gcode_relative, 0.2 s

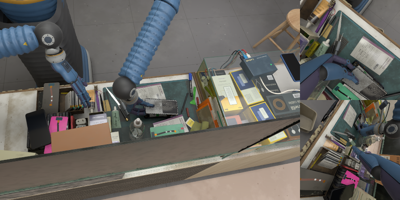R 612 161 163, 19 -51 -84, 50 78 -37, 32, tips 62 120 84, 27 162 110, 4 172 117, -18 163 112. L 691 529 59, 8 81 -58, 5 58 81, 0, tips 15 -32 144, 27 -44 141, 5 -47 142, -10 -51 137. Camera 1084 365 962, -42 17 -89, 18 98 10

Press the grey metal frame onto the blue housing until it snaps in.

T1 G91 G1 X0.0 Y-0.1 Z0.0 A0.0 B0.0 C0.0 S32.9
T2 G91 G1 X-1.0 Y-0.7 Z-7.2 A-0.5 B-2.4 C0.0 S0.0
